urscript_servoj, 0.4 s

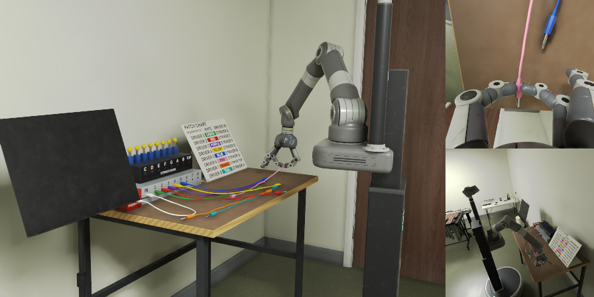R joints 68 49 19 94 -30 44 -50, 430 -475 51, 7 0 -100, 100 -4 7, 5, tips 0 -16 156, 30 99 174, 0 12 159, -30 102 173. Torso joints 787. Base. Camera -202 1986 545, 36 -92 -16, -93 -37 1
servoj([1.1791, 0.8507, 0.3341, 1.6385, -0.5174, 0.7661, -0.8647])
rq_move(247)
set_thumb([0.000, -0.016, 0.156])
set_index([0.030, 0.099, 0.174])
set_middle([0.000, 0.012, 0.159])
set_ring([-0.030, 0.102, 0.173])
set_torso([0.787])
set_base([0.000, 0.000, 0.0000])

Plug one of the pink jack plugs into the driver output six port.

servoj([1.2046, 0.7345, 0.3647, 1.5986, -0.5090, 0.9462, -0.9660])
rq_move(255)
set_thumb([0.000, -0.001, 0.147])
set_index([0.030, 0.095, 0.176])
set_middle([0.000, -0.014, 0.142])
set_ring([-0.030, 0.097, 0.175])
set_base([0.000, 0.000, -0.0001])
